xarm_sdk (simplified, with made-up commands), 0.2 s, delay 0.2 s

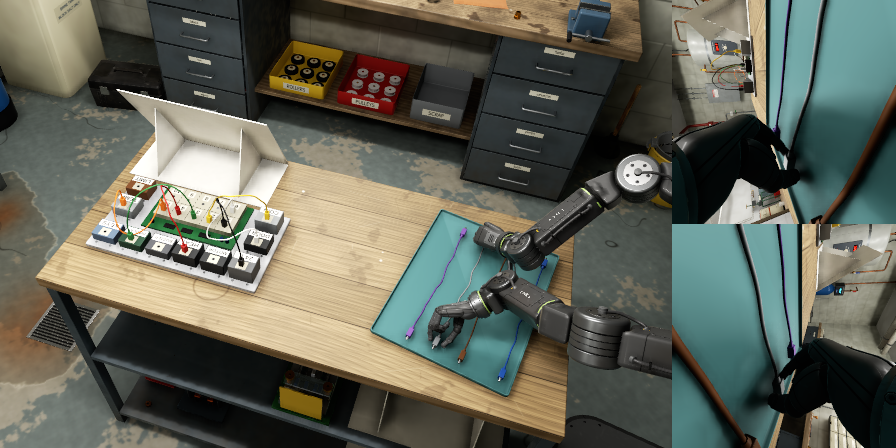R 632 -184 15, 1 -71 -71, 100 1 0, 11, tips 12 22 104, 13 56 105, 6 36 62, -8 34 55, -18 33 50. L 641 170 14, 3 71 -71, -100 4 0, 10, tips 12 -23 104, 13 -56 105, 5 -36 62, -8 -34 55, -18 -33 50. Base. Camera 565 953 1214, 28 -61 -74, -89 -46 5
right.set_servo_cartesian([632.4, -183.8, 14.5, 179.7, 45.0, 90.1])
right.set_gripper_position(118)
right.move_thumb(12.2, 22.5, 104.3)
right.move_index(12.8, 56.0, 105.2)
right.move_middle(5.6, 36.5, 62.3)
right.move_ring(-8.3, 33.7, 55.3)
right.move_little(-17.9, 32.7, 50.1)
left.set_servo_cartesian([640.7, 170.4, 14.4, -179.8, 45.1, -92.2])
left.set_gripper_position(110)
left.move_thumb(12.1, -23.1, 104.4)
left.move_index(12.8, -55.8, 105.1)
left.move_middle(5.5, -36.3, 61.9)
left.move_ring(-8.1, -34.1, 55.2)
left.move_little(-17.8, -32.8, 50.0)
base.move(0.0, 0.0, 0.0)

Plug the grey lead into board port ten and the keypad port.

right.set_servo_cartesian([632.6, -183.8, 14.1, 179.7, 44.9, 90.1])
right.set_gripper_position(4)
right.move_thumb(12.7, 30.1, 104.3)
right.move_index(13.2, 48.3, 105.3)
right.move_ring(-9.0, 33.7, 55.1)
right.move_little(-17.9, 32.7, 50.6)
left.set_servo_cartesian([640.7, 170.7, 13.5, -179.8, 45.1, -92.2])
left.set_gripper_position(0)
left.move_thumb(13.0, -31.1, 104.6)
left.move_index(13.7, -49.0, 105.3)
left.move_middle(5.4, -36.3, 62.0)
left.move_ring(-8.1, -33.4, 55.5)
left.move_little(-17.4, -32.8, 49.8)
